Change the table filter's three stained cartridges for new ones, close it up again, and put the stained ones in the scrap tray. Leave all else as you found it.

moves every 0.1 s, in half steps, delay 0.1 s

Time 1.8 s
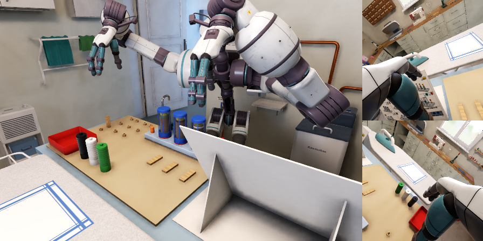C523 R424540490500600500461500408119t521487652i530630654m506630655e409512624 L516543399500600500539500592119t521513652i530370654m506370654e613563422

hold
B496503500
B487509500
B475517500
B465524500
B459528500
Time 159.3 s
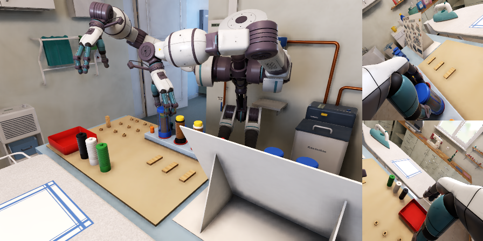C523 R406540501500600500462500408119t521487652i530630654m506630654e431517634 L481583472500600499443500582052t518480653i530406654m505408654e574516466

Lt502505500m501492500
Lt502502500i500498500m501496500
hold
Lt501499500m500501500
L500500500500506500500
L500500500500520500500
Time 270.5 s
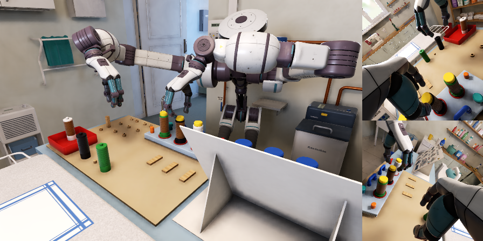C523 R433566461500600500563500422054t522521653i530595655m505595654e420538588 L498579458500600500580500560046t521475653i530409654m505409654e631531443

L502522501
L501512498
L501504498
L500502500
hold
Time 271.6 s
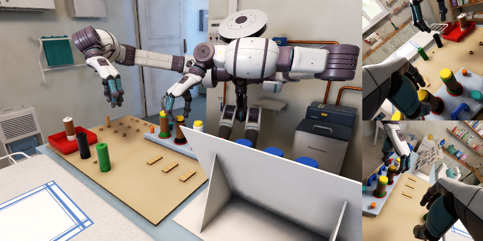C523 R433567461500600500563500422054t522521653i530595655m505595654e420538588 L498584458500600500580500560041t521472653i530411654m506411654e631533443

Lt500496500i500504500m500504500
Li500504500
Lt500496500i500504500m500504500
Lt500496500i500504500m500504500
Lt500496500i500504500
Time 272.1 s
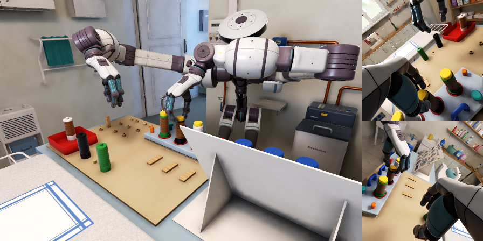C523 R433567461500600500563500422054t522521653i530595655m505595654e420538588 L498584458500600500580500560029t521467653i529417654m506417654e631533443

Lt500496500i500504500m500504500
Lt500501500i500499500m500504501
Lt500497499i500501499m501500500
Lt501490497i500505498m500501499
Lt501487497i500507499
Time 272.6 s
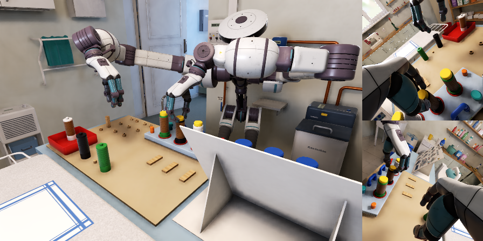C523 R433566461500600500563500422054t522521653i530595655m505595654e420538588 L498584458500600500580500560026t522465653i530419654m506419655e631533443

Li500507499m500503499
Lt500490498
L500498500
L500496500
hold
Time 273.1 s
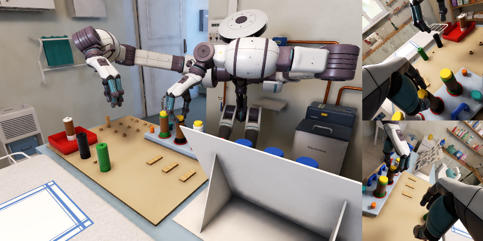C523 R433567461500600500563500422054t522521653i530595655m505595654e420538588 L498583458500600500580500560023t521463653i530420655m506419654e631533443

hold
hold
L500496500
L498490499t501489497i500508497m500504498
L496480498t501488497m500505498
L498472499i500508498
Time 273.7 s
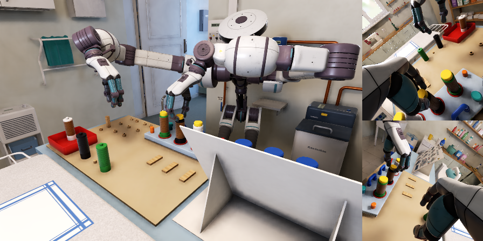C523 R433567461500600500563500422054t522521653i530595655m505595654e420538588 L498582458500600500580500560023t521463653i530421654m506419654e631532443

L500470500
L502472501e502480505
L507476499t501487497i499509498
L513480495500504500500
L521484485500510500500m501505499
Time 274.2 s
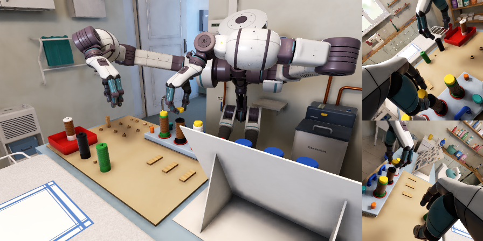C523 R433566462500600500563500422054t522521653i530595655m505595654e420538588 L498574458500600500580500560023t521463653i530421654m505419654e631528444

L529486473502514501500t502486496
R504500500500502500500 L541488465502520501500
R512500498500506500500 L550492458500524500500i500510497m500506498e564520499
R522500499500510500500 L558492455500526500500t501485496e569520501
R530500500500516500500 L563490453500526500500e571528502
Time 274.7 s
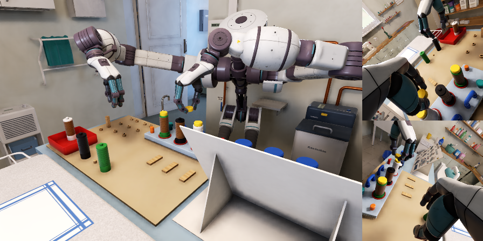C523 R435567461500600500560500420054t522521653i530595655m505595654e420538588 L509571449500600499589500545022t522463653i530421655m506419654e644532443

R540500497500522500500 L563490453502526501500e568526505
R548502494500526500500 L563494453503528499500
R551500493500528500500 L563492453501528498500
R552500494500530500500 L565496454501526498500
R552500494498530499500 L565498458500526500500e551526508
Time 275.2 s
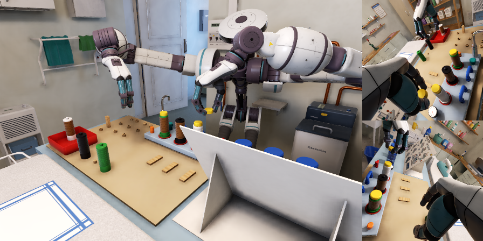C523 R447567460500600501541501409054t522521653i530595655m505595654e420535591 L526569436500600500598500520022t522463653i530421654m506419654e661540444

R552500494498530499500 L565502460500526500500e545524511
R549502497500530500500e503484499 L563502459501526498500e537524509
R551500498499530502500 L561502458501526498500e532520507
R551510498500530500500e505488489 L558508459501524498500e526522506
R553500492498530499500e508468486 L550498463501522498500e519514506
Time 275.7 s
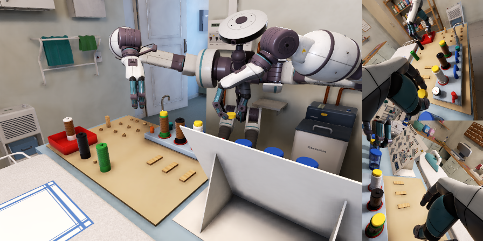C523 R461568459500600500512500401054t522521653i530595655m505595654e421532591 L544570425500600500600500495022t522463653i530421654m506419654e674547447

R558498492500530500500e511464479 L540494471501518498500
R559512499502530501500e512476472 L532504481501514498500
R560506497500530500500e513472469 L520498484500508500500
R561506495500530500500e514468462 L512496488500504500500
R564506499500530500500 L505500493501502498500
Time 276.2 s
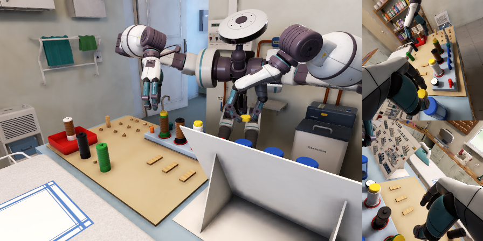C523 R477569457500600500483500401054t522521653i530595655m505595654e424524585 L553569419499600500598501482022t522463653i530421654m506419654e677550448

R566508502500530500500
R566508502500530500500
R562508502500528500500
R550510499499526502500e525472450
R538514498501522503500
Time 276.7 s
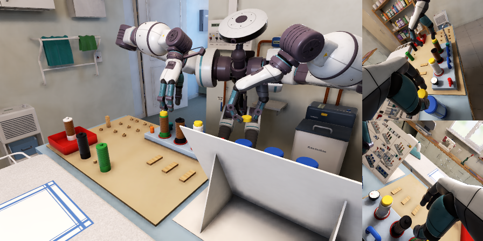C523 R494571457500600500457500410054t522521653i530595655m505595654e430514573 L553569418500600500598500481022t522463653i530421654m506419654e677550448

R524520499502514501500
R514524502
R506528500
R503532499
R503536499
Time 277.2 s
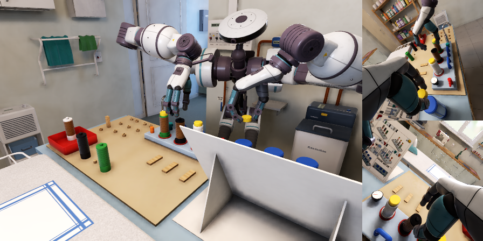C523 R499577457500600500449500414054t522521653i530595655m505595654e433512565 L553569418500600500598500481022t522463653i530421654m506419654e677550447

R503536499
R500536500e494520493
R499536502
R499536502
R503532499
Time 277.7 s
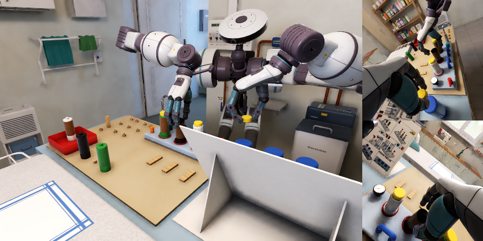C523 R499587457500600500449500414054t522521653i530595655m505595654e432516563 L553569418500600500598500482022t522463653i530421654m506419654e677550447

R503526499 Lt501486497m501507497
R502516501
R499508502
hold
R500500500
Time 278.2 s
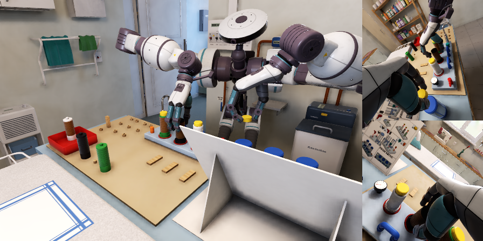C523 R499592457500600500449500414054t522521653i530595655m505595654e432517561 L553569418500600500598500482022t522463653i530421654m506420654e677550447

hold
Rt500501500i500498500m500499500
Rt500505500i500495500m500496500
Ri500495500
Rt500504500i500495500m500496500
Rt500503500i500495500m500496500
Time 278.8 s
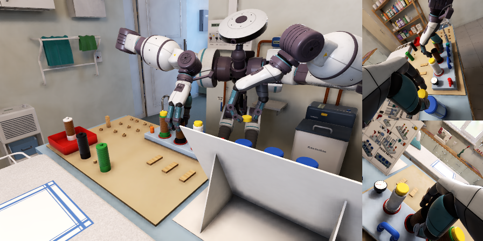C523 R499592457500600500449500414046t522525653i529590655m506592654e432517561 L553569418500600500598500482022t522463653i530421654m506420654e677550447

Rt500503500i500495500m500496500
Rt500504500i500495500m500496500
Rt500504500i500495500m500496500
Rt499504500i500495500m500496500
Rt499504500i500494500m500496500
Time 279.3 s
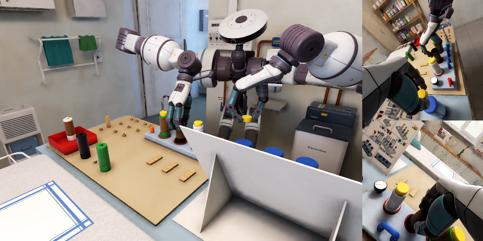C523 R499592457500600500449500414034t522530653i529583655m506585654e432517561 L553569418500600500598500482022t522463653i530421654m506420654e677550447

Rt500499500i501500500m500496500
Rt500499500m500499500
Rt501510498i500492498m500498499
Rt501520495i499486496m500496498
Rt501520495
Ri499487496m501495498
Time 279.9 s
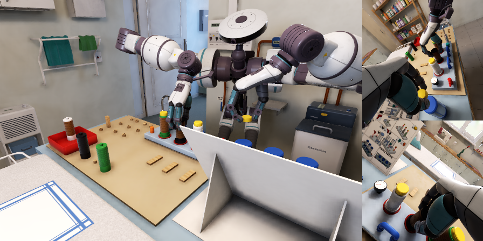C523 R499592457500600500449500414030t521531653i530580655m505583654e432517561 L553569418500600500598500482022t522463653i530421654m506420654e677550447

R500498500
R500496500t502519495i500486496m501494498
hold
Rt503520495
Ri499486496
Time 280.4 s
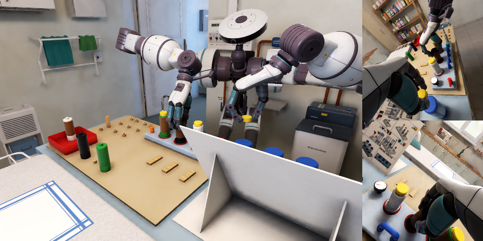C523 R499592457500600500449500414029t521532653i530580655m506583654e432517562 L553569418500600500598500482022t522463653i530421654m506420654e677550447

Rt503521495
Ri499485496m500493498
Rt503522494
R500498500i499484495
R500492500t503523494
R500486500 Lt502485496i499510497m500506498
R499478502t503524493i499483494
R501470503m500492497e500494506
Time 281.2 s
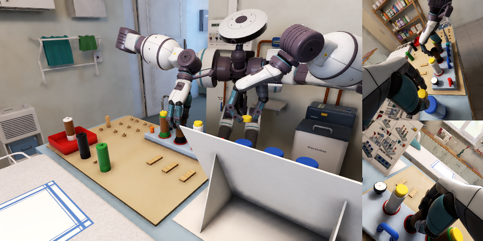C523 R499590457500600500449500414028t521532653i530580655m506583654e432517562 L553569418500600500598500482022t522463653i530421654m506420654e677550447

R502466501t504525493
R500468500
R497472497
R492476492500502500500
R484480482500504500500
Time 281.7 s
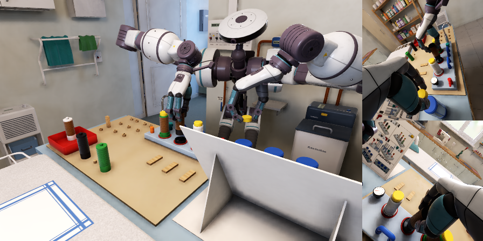C523 R499582457500600500449500414028t521532653i529580655m505582654e433514564 L553569418500600500598500482022t522463653i530421654m506420654e677550447

R476484470500506500500
R463486458500508500500e504502486
R451488451500510500500e502506486
R442488458500510500500e500506494
R438490472500510500500
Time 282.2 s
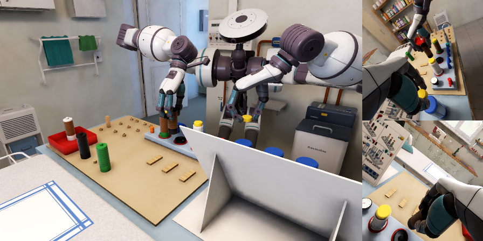C523 R491578448500600501444500417028t521532653i529580655m505582654e434513561 L553569418500600500598500482022t522463653i530421654m506420654e677550448

R436492488
R430496501497504501500
R423500513
R421500519e475526548
R421500519500502500500e476528546
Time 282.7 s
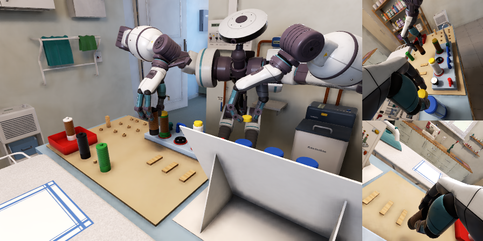C523 R472576446500600500439500421028t521532653i529580655m505582654e430516568 L553569418500600500598500482022t522463653i530421654m506420654e677550447

R421500519e479524543
R423500518499502502500e481522544
R424502520499502502500 L502500501
R422502521
R420500520500504500500
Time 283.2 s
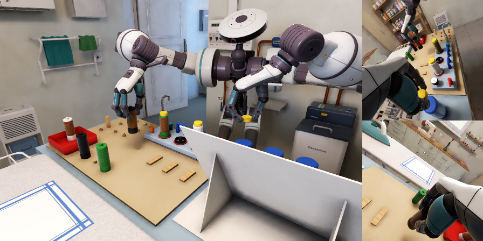C523 R451577451500600500438500422028t521532653i529580655m505582654e425523580 L553569418500600500598500482022t522463653i530421654m506420654e677550448

R421500517t502525493 Lt500485496
R422498515e489522530
R426498516499502502500e491524531
R426500521e493520532
R428500522e493518532
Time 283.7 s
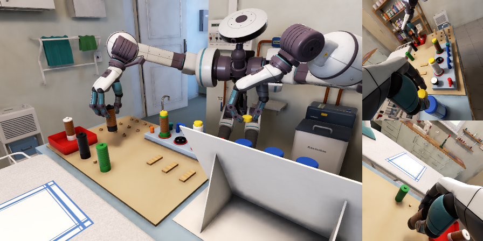C523 R429576456500600500436500423028t521532653i529579655m505582654e422528590 L553569418500600500598500482022t522463653i530421654m506420654e677550448

R426498521e494516530
R425502523
R423504524
R423506524
R426512525
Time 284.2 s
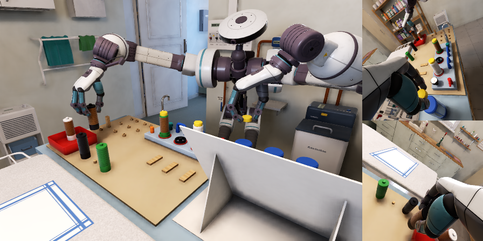C523 R409577462500600500436500423028t521532653i529579655m505582654e420533598 L553569418500600500598500482022t522463653i530421654m506420654e677550447

R436514523
R448518519
R462522512
R476526505
R487532501
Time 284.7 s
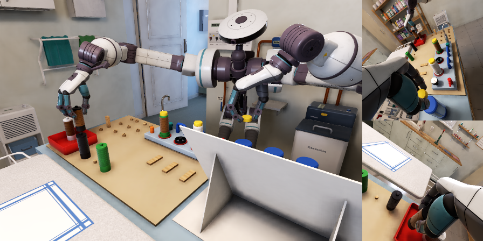C523 R393582468500600500436500423028t521532653i529579655m505582654e420536603 L553569418500600500598500482022t522463653i530421654m506420654e677550447

R494538500e496518500
R497544501
R497546501
R499542502
R499532502
